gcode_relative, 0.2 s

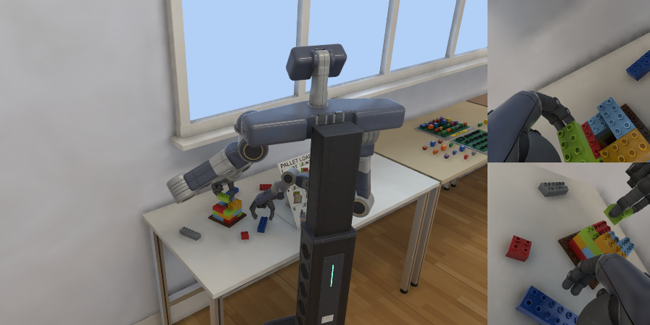R 296 99 833, 0 0 -100, 48 88 0, 52, tips 15 13 124, 23 80 125, 7 80 126, -10 41 66, -22 39 60. L 389 250 916, 1 -1 -100, -83 -56 0, 57, tips 15 -9 125, 23 -81 125, 6 -81 125, -10 -41 57, -22 -41 52. Base. Camera -1215 609 1917, 86 -24 -46, -28 -96 -1

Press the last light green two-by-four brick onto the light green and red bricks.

T1 G91 G1 X0.3 Y0.0 Z-0.1 A0.0 B0.0 C0.0 S51.8
T2 G91 G1 X-3.8 Y0.8 Z-25.2 A-0.1 B0.2 C0.5 S42.6
